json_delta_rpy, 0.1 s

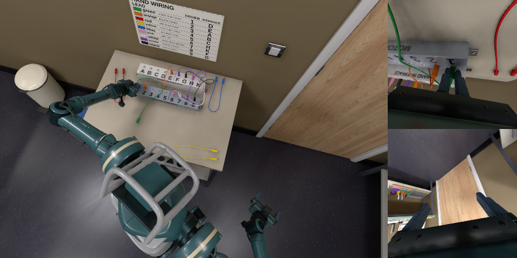R 410 -329 99, 71 0 -71, 0 100 0, 110. L 359 611 61, 68 18 -71, -25 97 0, 12. Base. Camera 63 -134 1344, 26 24 -93, 74 -68 3

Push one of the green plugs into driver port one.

{"left": {"position": {"x": -0.7, "y": -0.3, "z": 0.1}, "rotation": {"roll": 0.0, "pitch": 0.2, "yaw": 0.0}, "grip": 0.24}}
